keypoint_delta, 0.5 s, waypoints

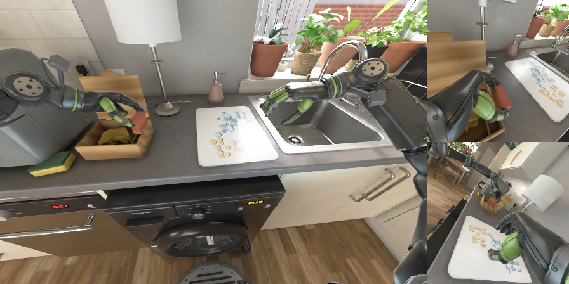R 200 241 386, -46 89 5, -88 -47 9, 51, tips 15 14 124, 21 80 125, 4 80 125, -13 80 121, -28 83 109. L -258 256 406, 68 73 -3, -4 0 -100, 58, tips 15 -10 124, 24 -83 125, 6 -83 125, -10 -43 56, -22 -42 51. Base. Head -6 42. Camera 386, 0 67 74, 100 0 0

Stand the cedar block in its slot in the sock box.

R500500500504502499496498500t500500500i500500500m500500500r500500500l500499500 L469513502522486535506486505t500485499i499506500m501508499r500500500l501500501 B500500500
